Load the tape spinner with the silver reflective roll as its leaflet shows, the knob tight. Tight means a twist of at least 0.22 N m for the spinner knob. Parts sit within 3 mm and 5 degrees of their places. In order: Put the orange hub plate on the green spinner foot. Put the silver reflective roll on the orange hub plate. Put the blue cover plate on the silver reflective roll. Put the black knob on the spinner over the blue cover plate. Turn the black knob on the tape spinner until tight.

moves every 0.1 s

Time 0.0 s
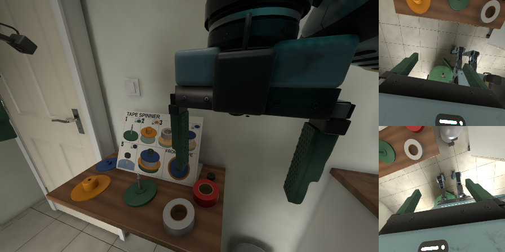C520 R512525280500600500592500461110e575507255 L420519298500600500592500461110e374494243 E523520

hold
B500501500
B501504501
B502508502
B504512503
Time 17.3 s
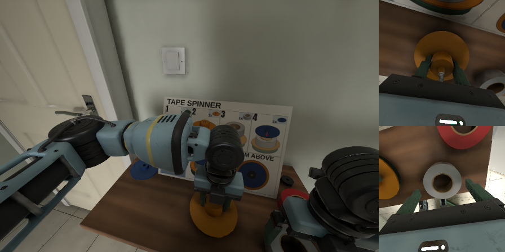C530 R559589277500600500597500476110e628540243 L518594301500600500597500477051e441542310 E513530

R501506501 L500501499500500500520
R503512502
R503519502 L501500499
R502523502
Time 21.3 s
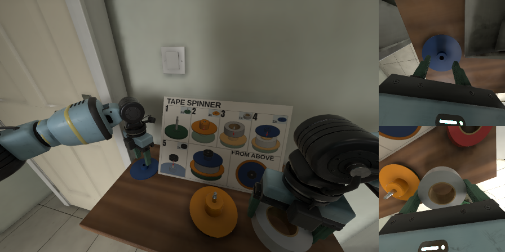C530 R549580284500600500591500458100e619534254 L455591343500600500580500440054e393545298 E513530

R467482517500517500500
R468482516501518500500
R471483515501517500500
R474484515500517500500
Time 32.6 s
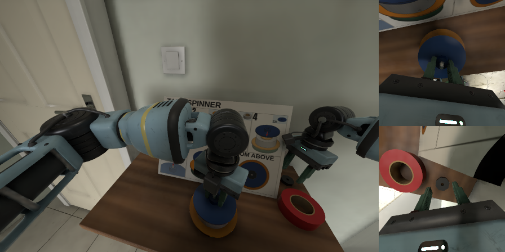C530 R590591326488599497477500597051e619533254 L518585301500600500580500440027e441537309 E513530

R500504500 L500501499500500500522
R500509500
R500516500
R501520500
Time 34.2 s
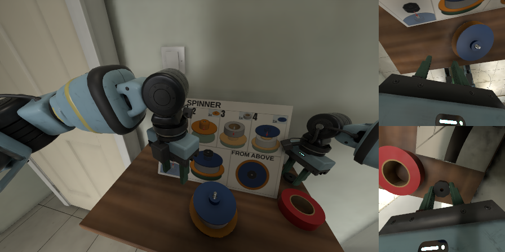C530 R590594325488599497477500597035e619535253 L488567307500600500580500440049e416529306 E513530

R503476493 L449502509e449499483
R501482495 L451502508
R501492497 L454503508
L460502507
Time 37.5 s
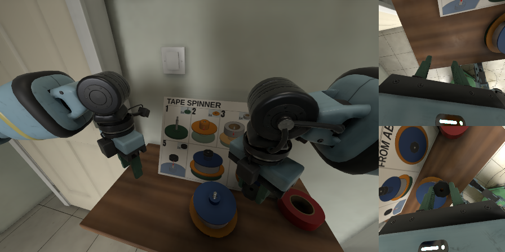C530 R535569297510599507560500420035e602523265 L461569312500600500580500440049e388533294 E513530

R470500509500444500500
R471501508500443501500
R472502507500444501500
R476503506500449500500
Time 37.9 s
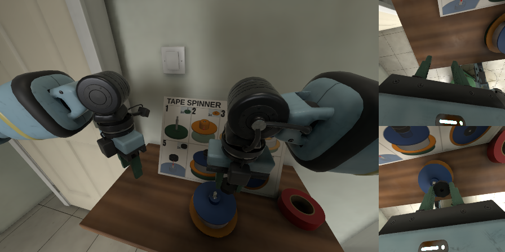C530 R522569300501599512600501491035e595527270 L461569312500600500580500440049e388533294 E513530

R480504503500455500500e489507507
R487505502500466500500
R493505501501479500500
R497506501501490500500
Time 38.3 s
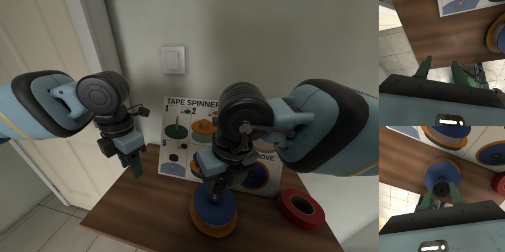C530 R517572301496599512594500534035e593530272 L461569312500600500580500440049e388533294 E513530

R499505500
R500504500
R500503500
R500503500
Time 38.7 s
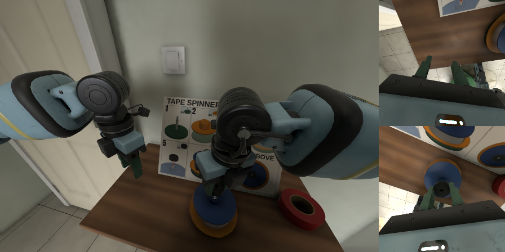C530 R517573301496599512594500534035e593531272 L461569312500600500580500440049e388533294 E513530

R500502500
hold
R500501500
hold
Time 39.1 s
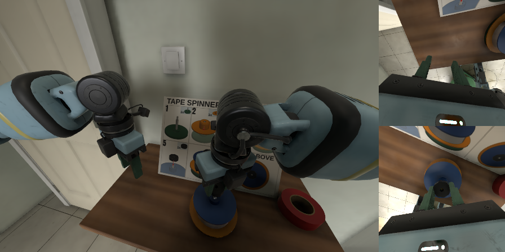C530 R517574301496599512594500534035e593532272 L461569312500600500580500440049e388533294 E513530

hold
hold
R501501501500500500504
R501502502
R500504501
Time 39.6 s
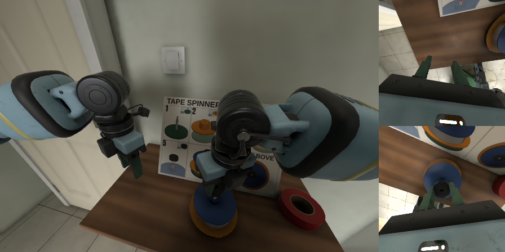C530 R518574301496599512594500534035e593532272 L461569312500600500580500440049e388533294 E513530

R499504500
R500505500
R501505500
R501505500
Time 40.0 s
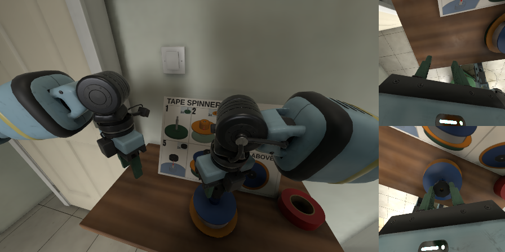C530 R518577301496599512594500534035e593533273 L461569312500600500580500440049e388533294 E513530

R501504500
hold
hold
hold
R500502500
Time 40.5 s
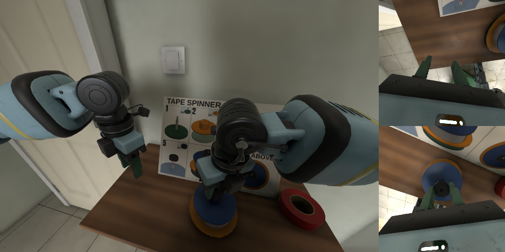C530 R518578301496599512594500534035e593534273 L461569312500600500580500440049e388533294 E513530

R500504500
R500505500
R500505500500501500500
R501503500500510500500
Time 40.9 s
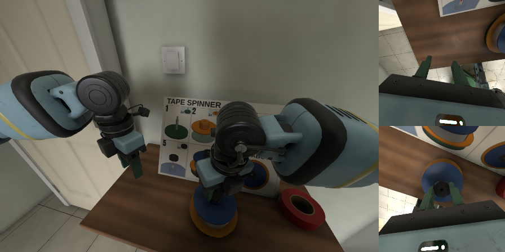C530 R518579301496599512594500534035e593535273 L461569312500600500580500440049e388533294 E513530

R501502500499522500500
R501502501499533500500
R501503501500540500500e493492502
R501503500500543500500
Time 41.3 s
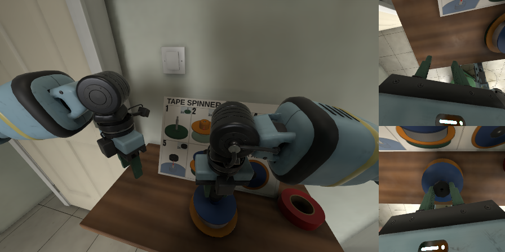C530 R518579301501599512600500491035e591533274 L461569312500600500580500440049e388533294 E513530

R501503500500544500500
R502503500500544500500
R502503500500544500500
R501503500500544500500
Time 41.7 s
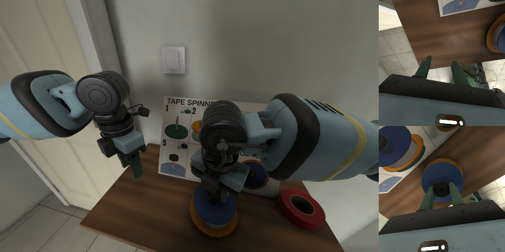C530 R518579301508599509574500433035e588530274 L461569312500600500580500440049e388533294 E513530

R501503500500545500500e491494502
R501503500500544500500
R501503500500544500500
R501503500500544500500
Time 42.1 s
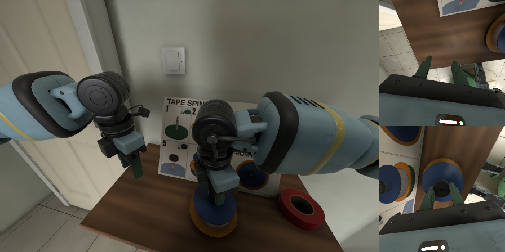C530 R518579301512599503518500402035e584529275 L461569312500600500580500440049e388533294 E513530

R501503500500544500500
R500503500500544500500
R500503500500544500500e501498499
R501503500500544500500
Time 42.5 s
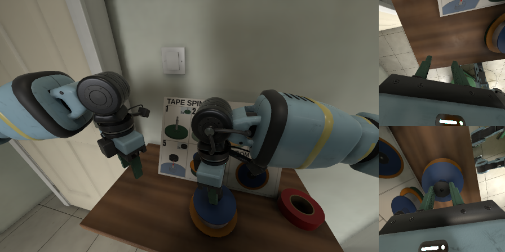C530 R518579301511599495455500410035e583528275 L461569312500600500580500440049e388533294 E513530

R501504500500544500500
R501504500500545500500
R501504500500544500500e505495497
R501504501500544500500
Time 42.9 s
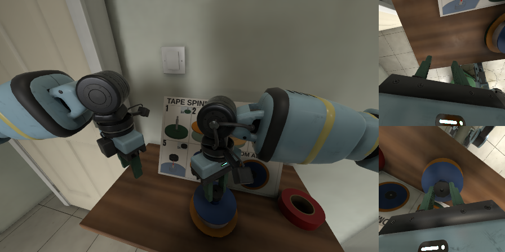C530 R518579301505599489410500455035e585526274 L461569312500600500580500440049e388533294 E513530

R501504501500544500500
R501503501500544500500
R501503500500544500500
R501504501500544500500
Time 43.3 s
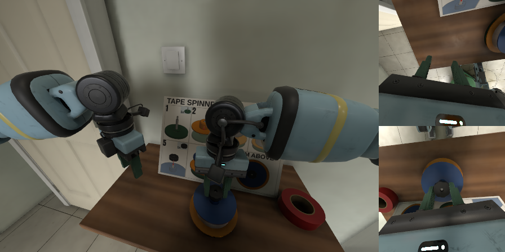C530 R518579301499599488401500510035e588524273 L461569312500600500580500440049e388533294 E513530

R501504501500544500500
R501504501500544499500e508492494
R501504501500545499500e507488493
R501504501500545500500
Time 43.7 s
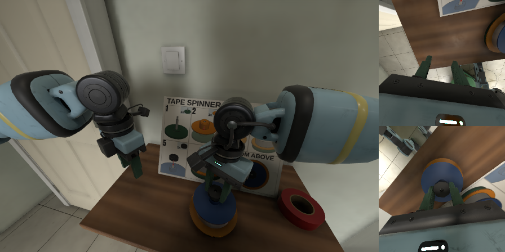C530 R518579301492599491427500568035e591520270 L461569312500600500580500440049e388533294 E513530

R501504501500543500500
R501504500500537499500
R501504500500529500514
R501504500499516500511
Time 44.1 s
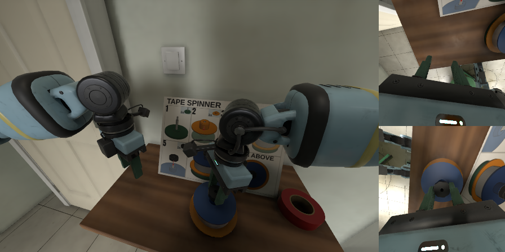C530 R517579301488599498476500597035e593517268 L461569312500600500580500440049e388533294 E513530

hold
R500501500500501500500
hold
hold
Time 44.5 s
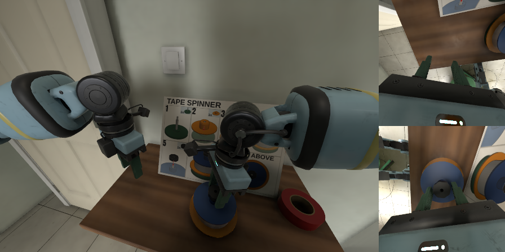C530 R518581301488599498485500599046e593517268 L461569312500600500580500440049e388533294 E513530

hold
R500499500501484498500
R500499500501467497500
R500500500501453498500
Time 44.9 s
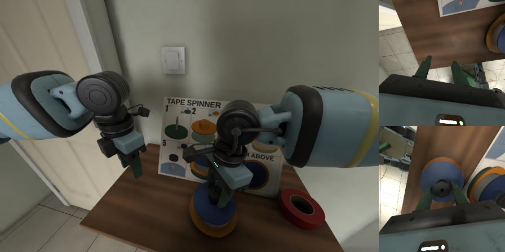C530 R518580301491600496462500593046e592518269 L461569312500600500580500440049e388533294 E513530

R500500501501445498500
R500500500502441498500e492507506
R499499500503440499500
R500500500503440499500
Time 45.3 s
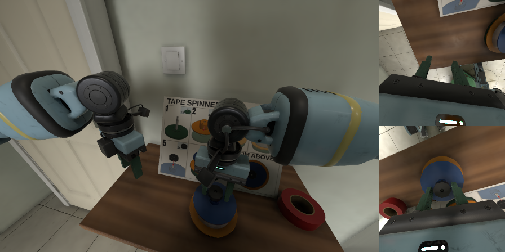C530 R518580301498600494402500522046e589522272 L461569312500600500580500440049e388533294 E513530

R500500500503440499500
R500500500503441500500
R500500500502441501500e501505501
R500500500502440502500
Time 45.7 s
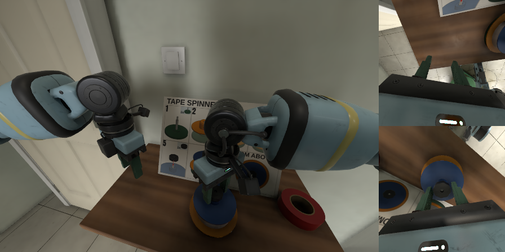C530 R518580301501600499421500438046e588526273 L461569312500600500580500440049e388533294 E513530

R500501500502440502500
R500501500501440501500
R500500500500440500500
R500500500500440500500
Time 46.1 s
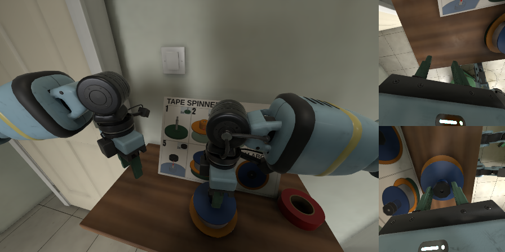C530 R518580301500600500499500400046e590530273 L461569312500600500580500440049e388533294 E513530

R499500501500440500500e500506501
R500500500500440500500
R500500500500440500500
R500501500500440500500
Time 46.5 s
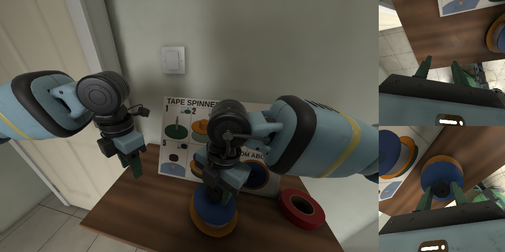C530 R518580301500600500570500428046e590533274 L461569312500600500580500440049e388533294 E513530

R500501501500441500500e500506501
R500500500500440500500
R500499500500440500500
R500500500500441499500
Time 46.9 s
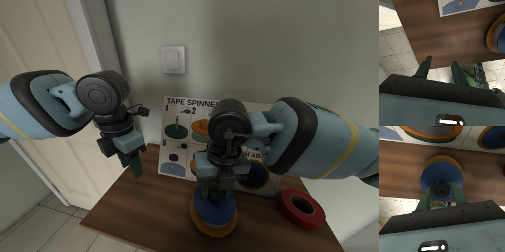C530 R518580301499600500600501509046e590536274 L461569312500600500580500440049e388533294 E513530

R501501500500442499500e498502501
R500500500500451500500
R500500500500463500500
R500500500500476500500
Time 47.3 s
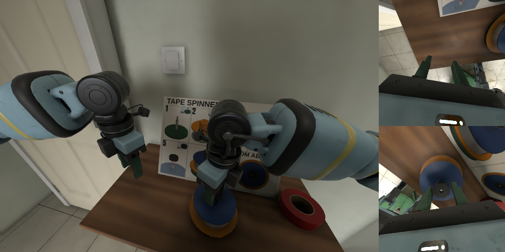C530 R518580301500600500569500572046e589537275 L461569312500600500580500440049e388533294 E513530

R500500500500487500485
R500500500500495500500
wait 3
R501500500500500500495
hold
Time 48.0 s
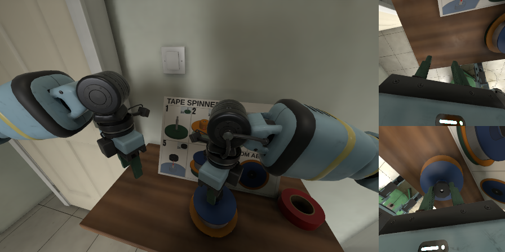C530 R518580301500600500560500580035e589538275 L461569312500600500580500440049e388533294 E513530

hold
R501500500500516500500
R501500500500534500500
R501501500500548500500
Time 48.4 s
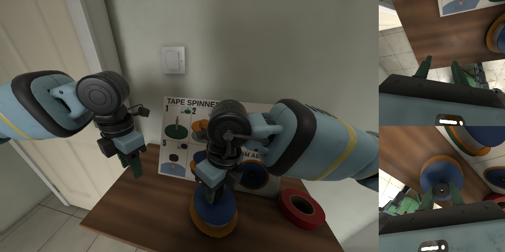C530 R518580301500600500582500558035e590538275 L461569312500600500580500440049e388533294 E513530

R501501500500556500500e500492499
R501501500500560500500
R501500500500561500500
R501500501499561500500
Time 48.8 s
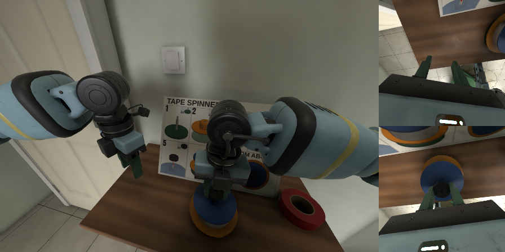C530 R518580301500600500597500474035e590535274 L461569312500600500580500440049e388533294 E513530

R502500501500561500500
R502500501500561500500e502492498
R501500501500561500504
R501500501500561499500
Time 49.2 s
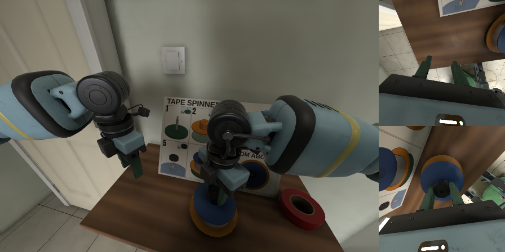C530 R518580301500600500541500409035e590532274 L461569312500600500580500440049e388533294 E513530

R501500501500562499500
R501500501500561500500e502490497
R501500501500561500500
R501500501500561500500
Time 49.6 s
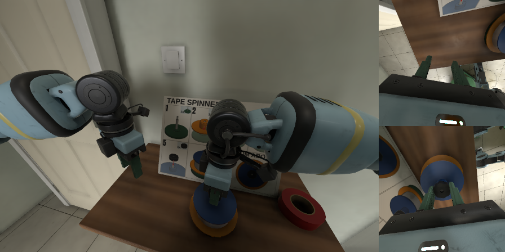C530 R518580301500600500465500406035e590528273 L461569311500600500580500440049e388533294 E513530

R501500501500561500500
R501500501500561500500e500488497
R501500501500561500500
R501500501500561500500
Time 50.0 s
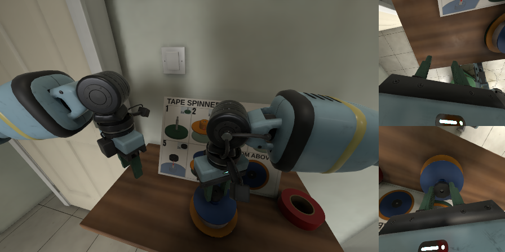C530 R518580301500600500402500479035e590525272 L461569312500600500580500440049e388533294 E513530

R501500501500561500500
R501500501500561500500
R502500500500561500500e499487496
R502500500500561500500
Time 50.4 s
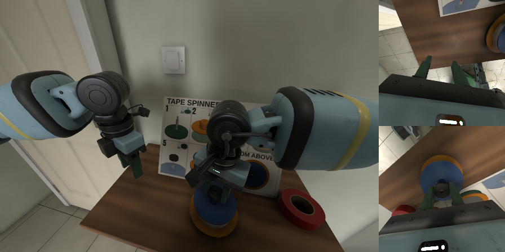C530 R518580301500600500416500554035e589521271 L461569312500600500580500440049e388533294 E513530

R502500500500559500500
R502500500500550500500
R502500500500538499500
R502500500499525499500
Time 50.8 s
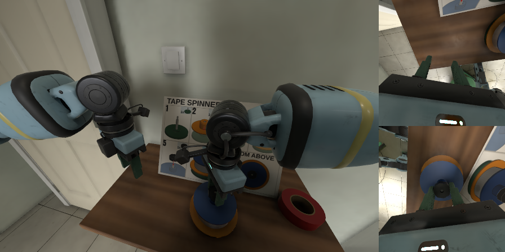C530 R518580301500600500477500597035e588517270 L461569312500600500580500440049e388533294 E513530

R502500500500515500514
R502500500500507500511
hold
hold
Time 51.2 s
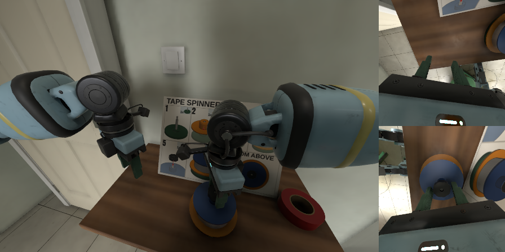C530 R518580301500600500486500599046e588516270 L461569312500600500580500440049e388533294 E513530

hold
hold
hold
R500500500500484500500e500500500
R500499500500466500500
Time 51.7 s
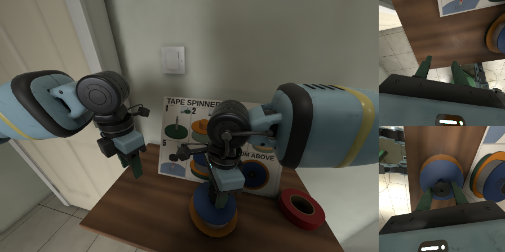C530 R518580301500600500477500597046e588516270 L461569312500600500580500440049e388533294 E513530

R500500500500453500500
R500501500500445500500
R500501500500441500500
R500500500500440500500
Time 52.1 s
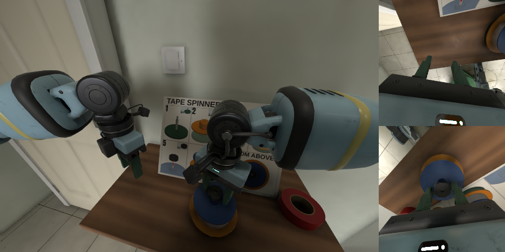C530 R518580301500600500422500562046e589521271 L461569312500600500580500440049e388533294 E513530

R500499500500440500500e502509502
R500499500500440500500
R499500501500440500500
R500501501500440500500e500507502
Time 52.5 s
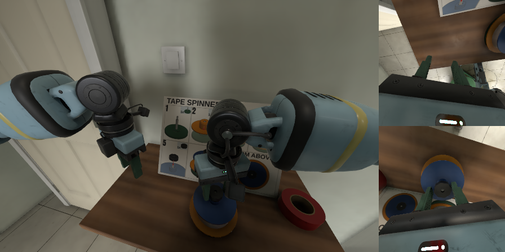C530 R518580301500600500405500467046e589525272 L461569312500600500580500440049e388533294 E513530

R500501500500440500500
R500500499500441500500
R500500500500440500500
R500500500500440500500
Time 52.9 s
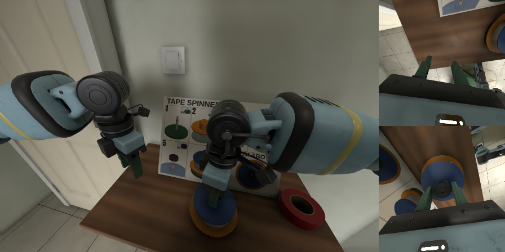C530 R518580301500600500466500406046e590529273 L461569312500600500580500440049e388533294 E513530

R500500500500440500500
R500500500500440500500e501505501
R500499500500440500500
R500500500500440500500
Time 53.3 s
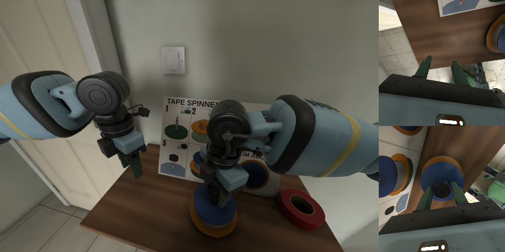C530 R518580301500600500542500409046e590532274 L461569312500600500580500440049e388533294 E513530

R500501500500440500500
R500500500500440500500
R500500500500440500500e499504501
R500500500500440500500
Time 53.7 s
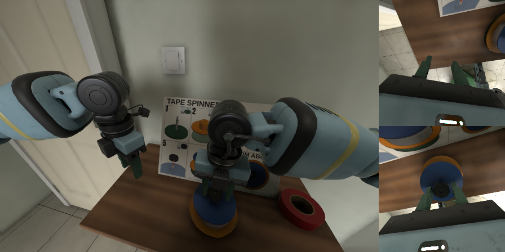C530 R518580301500600500599500486046e590535274 L461569312500600500580500440049e388533294 E513530

R500500500500440500500
R500500500500442500500
R500500500500452500500
R500500500500463499500
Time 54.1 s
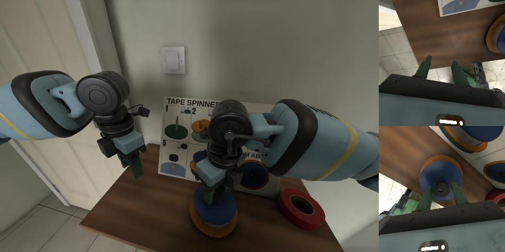C530 R518580301499600500577500563046e590538275 L461569312500600500580500440049e388533294 E513530

R500500500500476499500
R500500500500487500484
R500500500
R500500500500499500500
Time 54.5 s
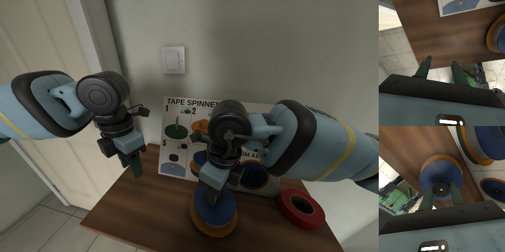C530 R518580301500600500560500580036e589539275 L461569312500600500580500440049e388533294 E513530

hold
hold
hold
R500499501500516500500e501494499
R500499501500534500500
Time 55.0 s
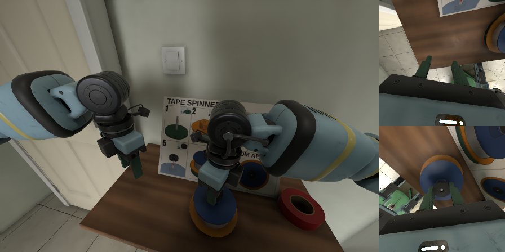C530 R518580301500600500566500575035e589538275 L461569312500600500580500440049e388533294 E513530

R500499501500548500500
R501499501500556500500
R501499501500560500500
R501499501500561500500e502491498
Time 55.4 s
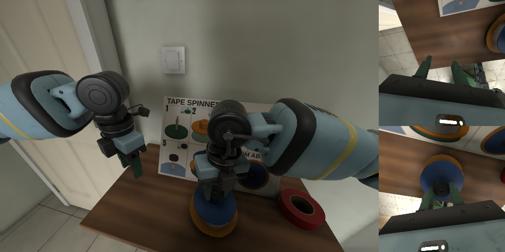C530 R518580301500600499600500508035e590536275 L461569312500600500580500440049e388533294 E513530

R501499501500561499500
R501499501500561499500
R502499501501561500500
R502499501501561500500
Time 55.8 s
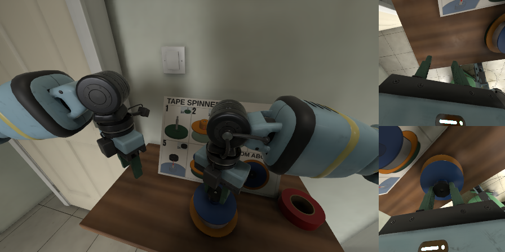C530 R518580301499600500568500427035e590533274 L461569312500600500580500440049e388533294 E513530

R502499501500561499500e499490498
R502499500500561499500
R502499500500561499500
R502499500500561500500
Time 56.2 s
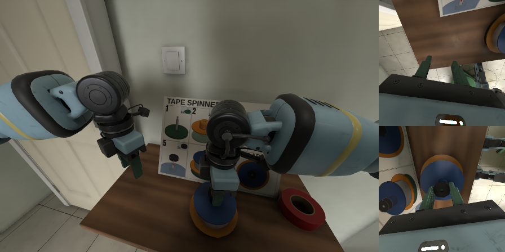C530 R518580301500600500486500401035e590530273 L461569312500600500580500440049e388533294 E513530

R502499500500561500500e501489497
R502499500500561499500
R501499500499561499500
R501499500499561500500
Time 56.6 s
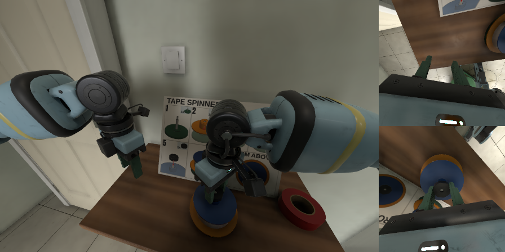C530 R518580301500600500414500449035e589526273 L461569311500600500580500440049e388533294 E513530

R501499500500561500500
R501500500500561500500e499488497
R501500500500560500500
R500500500500560500500
